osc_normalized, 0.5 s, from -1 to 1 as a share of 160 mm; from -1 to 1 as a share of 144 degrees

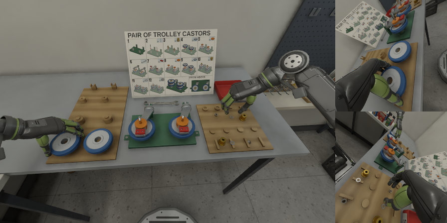R 473 -256 80, 0 3 -100, 6 100 3, 37, tips 15 21 125, 24 73 125, 6 73 125, -10 40 66, -21 39 59. L 353 364 36, 1 0 -100, -69 72 -1, 96, tips 15 10 124, 21 -103 125, 4 -103 125, -12 -99 122, -28 -107 101. Base. Head 0 48. Camera 100 1 489, 67 0 -74, 0 -100 0

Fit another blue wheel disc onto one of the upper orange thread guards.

[0.114, -0.403, -0.169, -0.001, 0.001, -0.015, 0.23, 0.000, 0.000, 0.000, 0.000, 0.000, 0.000, 0.000, 0.000, 0.000, 0.000, 0.000, 0.000, 0.000, 0.000, 0.000, 0.001, -0.004, 0.001, 0.000, 0.000, 0.000, -0.69, 0.000, -0.011, 0.004, 0.002, 0.017, 0.002, 0.000, 0.032, -0.005, 0.000, 0.019, 0.000, 0.000, 0.006, 0.000, 0.000, 0.000, 0.000, 0.000, 0.000]
